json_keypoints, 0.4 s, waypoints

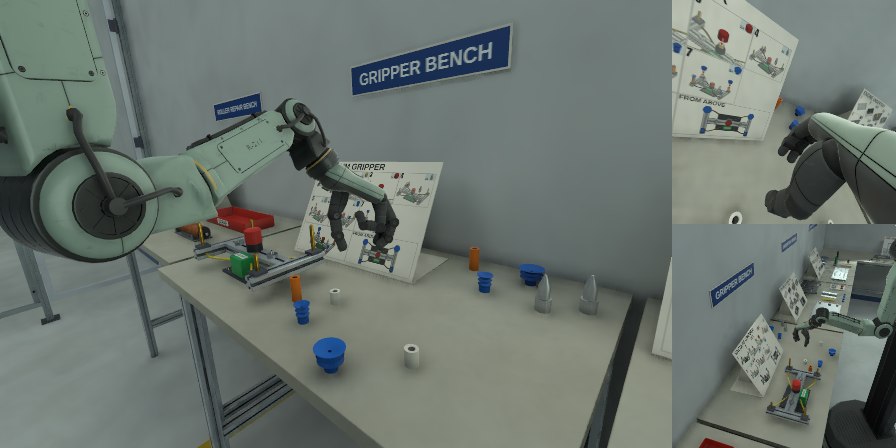R 489 -162 984, 0 1 -100, 46 -89 -1, 56, tips 19 18 149, 30 93 150, 8 93 150, -13 49 79. Base. Camera -126 -319 1193, 92 31 -26, 30 -95 -7
{"arm": {"points": [489.1, -163.6, 1104.5, 471.2, -128.5, 985.0, 506.0, -195.9, 984.0], "thumb": [19.5, 18.4, 148.5], "index": [30.5, 93.4, 149.6], "middle": [7.8, 93.3, 149.9], "ring": [-13.3, 48.6, 79.4]}, "base": [0.0, 0.0, 0.000]}

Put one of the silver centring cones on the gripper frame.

{"arm": {"points": [502.0, -312.8, 1093.0, 479.9, -282.2, 973.0, 524.1, -344.0, 973.1], "thumb": [19.0, 17.8, 148.5], "index": [30.5, 93.9, 149.6], "ring": [-13.3, 48.6, 79.0]}, "base": [0.0, 0.0, -0.001]}
